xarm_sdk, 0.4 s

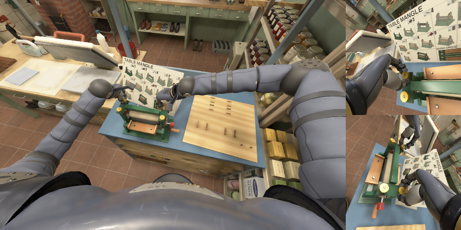R 483 67 221, -1 0 -100, 49 87 0, 20, tips 15 28 124, 24 62 126, 7 65 126, -10 40 66, -21 39 60. L 518 294 222, 0 0 -100, -96 -28 0, 20, tips 15 -29 125, 24 -64 126, 7 -64 126, -10 -40 66, -21 -39 60. Base. Camera 119 5 748, 52 3 -85, 6 -100 0
right.set_servo_cartesian([482.8, 67.3, 220.7, -179.8, -0.3, 151.0])
right.set_gripper_position(177)
right.move_thumb(15.4, 28.4, 124.5)
right.move_index(24.1, 62.3, 125.7)
right.move_middle(6.7, 64.6, 125.6)
right.move_ring(-9.9, 39.8, 65.8)
right.move_little(-21.5, 38.7, 59.7)
left.set_servo_cartesian([518.0, 294.0, 221.5, 179.7, -0.1, -73.7])
left.set_gripper_position(179)
left.move_thumb(15.2, -28.8, 124.7)
left.move_index(24.1, -63.7, 125.9)
left.move_middle(6.6, -64.2, 126.0)
left.move_ring(-10.0, -40.1, 66.2)
left.move_little(-21.2, -38.8, 59.8)
base.move(0.0, 0.0, 0.0)

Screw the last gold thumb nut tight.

right.set_servo_cartesian([482.3, 66.6, 220.6, -179.8, -0.3, 148.5])
right.set_gripper_position(6)
right.move_thumb(19.5, 63.2, 109.1)
right.move_index(20.3, 41.8, 118.5)
right.move_middle(5.2, 46.5, 117.5)
right.move_ring(-9.8, 40.1, 61.1)
right.move_little(-20.3, 40.1, 55.0)
left.set_servo_cartesian([517.4, 293.7, 221.5, 179.7, -0.1, -76.2])
left.set_gripper_position(9)
left.move_thumb(17.4, -56.0, 114.7)
left.move_index(21.2, -48.1, 120.7)
left.move_middle(5.3, -49.7, 119.4)
left.move_ring(-10.0, -40.1, 61.5)
left.move_little(-20.2, -39.9, 54.4)
